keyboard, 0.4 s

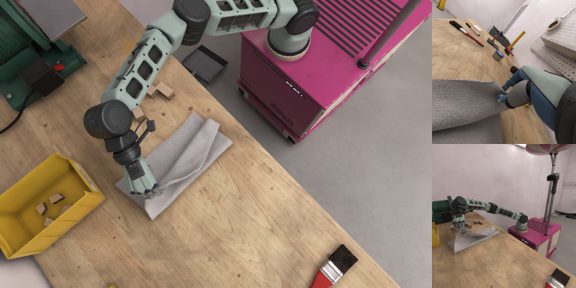R -187 727 86, 15 95 -27, 41 -31 -86, 0, tips 13 33 103, 14 48 104, 5 38 52, -8 36 47, -18 35 42. Camera 1731, -5 96 27, 100 5 0

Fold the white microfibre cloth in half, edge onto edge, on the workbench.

> a66 f19 w20 k7 e8 l8
